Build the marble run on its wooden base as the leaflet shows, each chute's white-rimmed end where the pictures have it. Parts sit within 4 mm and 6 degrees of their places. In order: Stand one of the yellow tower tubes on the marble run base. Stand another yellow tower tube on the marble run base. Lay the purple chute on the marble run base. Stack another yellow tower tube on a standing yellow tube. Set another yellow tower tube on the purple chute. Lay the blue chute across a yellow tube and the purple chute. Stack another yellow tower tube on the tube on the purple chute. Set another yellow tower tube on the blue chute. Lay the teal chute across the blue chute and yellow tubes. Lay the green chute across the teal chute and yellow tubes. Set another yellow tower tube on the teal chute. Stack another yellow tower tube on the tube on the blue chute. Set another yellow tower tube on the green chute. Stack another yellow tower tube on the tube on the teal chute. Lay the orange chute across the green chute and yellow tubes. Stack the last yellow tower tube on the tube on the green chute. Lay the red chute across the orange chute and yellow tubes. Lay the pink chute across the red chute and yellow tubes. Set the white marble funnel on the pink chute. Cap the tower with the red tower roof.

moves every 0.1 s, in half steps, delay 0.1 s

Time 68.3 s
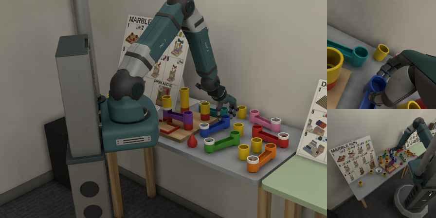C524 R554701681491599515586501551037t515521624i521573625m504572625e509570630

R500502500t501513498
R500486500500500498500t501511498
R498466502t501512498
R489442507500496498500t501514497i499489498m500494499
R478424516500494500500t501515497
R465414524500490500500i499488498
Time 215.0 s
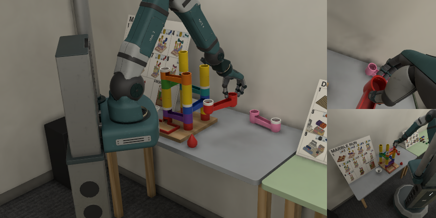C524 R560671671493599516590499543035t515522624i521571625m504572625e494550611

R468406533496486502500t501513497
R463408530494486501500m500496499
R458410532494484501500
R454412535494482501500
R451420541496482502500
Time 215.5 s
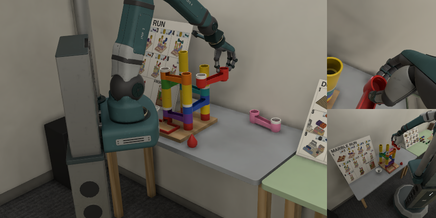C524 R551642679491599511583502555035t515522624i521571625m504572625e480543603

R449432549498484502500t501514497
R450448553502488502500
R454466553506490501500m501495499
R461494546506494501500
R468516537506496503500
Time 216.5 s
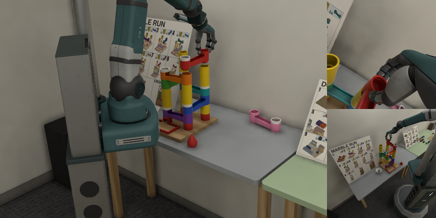C524 R534629696489599511574501567035t515522624i521571625m504572625e474542602

R500508502498496498500
R500512502496492496500
R500518502
R500522500t500513497
R500522500
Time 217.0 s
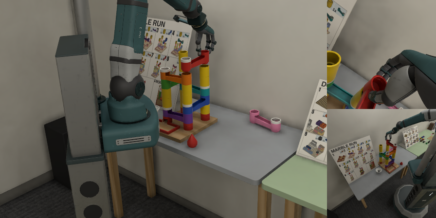C524 R534631697490599509571500570035t515522624i521571625m504572625e475542603

R500518500
R500518500
R500518498t501510498i500493499m500497499
R500514498t500504500i500498500m500499500
R500508500t500499500i500501500m500501500
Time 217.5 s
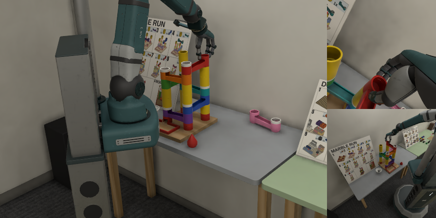C524 R534635697490599509571500570035t515521624i521571625m504572625e476543605

Rt500497500i500503500m500503500
Rt500495500i500505500m500505500
Rt500490500i500511500m500511500
Rt500492500i500509500m500508500
Rt500495500i500505500
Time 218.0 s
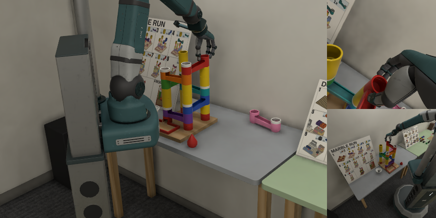C524 R534636697490599509572500570047t515516625i522577626m504578625e476543605

R500504500
R502496498
R505482494498500500500
R515482488496502502500
R528500479492504501500
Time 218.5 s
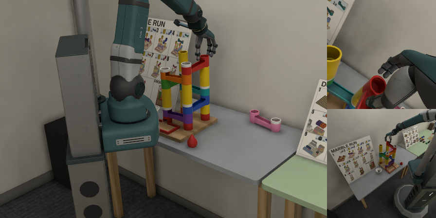C524 R534635696490599509572501570057t515511625i522582626m504583625e475543604

R545526473490504503500
R560550466486504502500
R570562463485506504500
R578568464485506504500
R582566466485506504500t500489500i500512500m500511500
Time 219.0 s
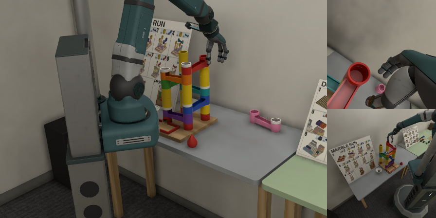C524 R546641689488599499574510566057t515511625i522582626m504583625e482545609

R584566467487504505500t501482500i499519500m500522500
R586566467487504505500t501482500
R586568465487506505500t500487498
R582568464489506507500i500504499
R580568466489504507500t500498499
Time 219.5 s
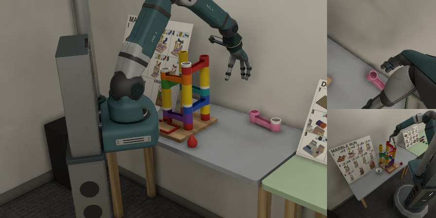C524 R566656681483598488576521562094t516493625i521601626m504603626e500556617

R578568466491502505500t500499500
R578570462491502505500
R577568460491502505500
R572566463493502505500
R564560469494500503500
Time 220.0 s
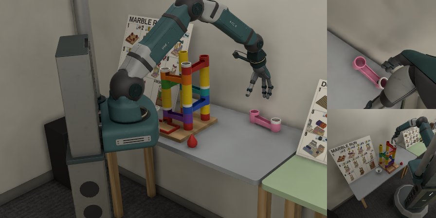C524 R589675671475594479576533556096t515489623i521603625m504604625e518572622

R555552474496500504500
R545540479496500502500
R530530485
R517520490
R507510495500500500500
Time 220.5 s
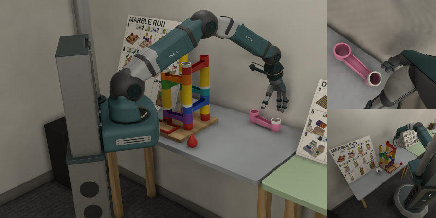C524 R602687665472593475575538554096t515489624i521603625m504604625e528586622

hold
hold
R500522500
R500540500
R498554502500498500500
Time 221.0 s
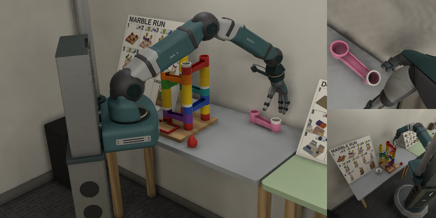C524 R603689664472593475575538554096t515489624i521603625m504604625e529588622

R496556504
R498552502
R500544502
R500530500
R498518500
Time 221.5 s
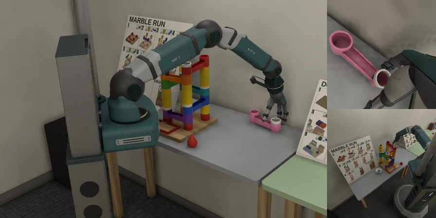C524 R602701665472592474575538555096t515489624i521603625m504604625e532595624

R492510495500502500500
R485506490502506500500
R479504488504514500500
R477504488506522503500
R475504487506526505500
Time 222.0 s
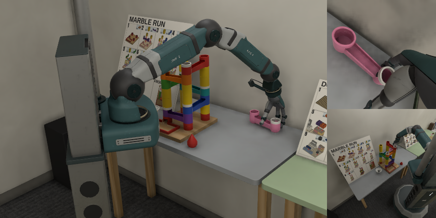C524 R599703663471593477577537551096t515489624i521603625m504605625e531593623

R475502489506526505500
R477502491506524503500
R481502494504520502500
R487504495504514502500
R492504495502510502500
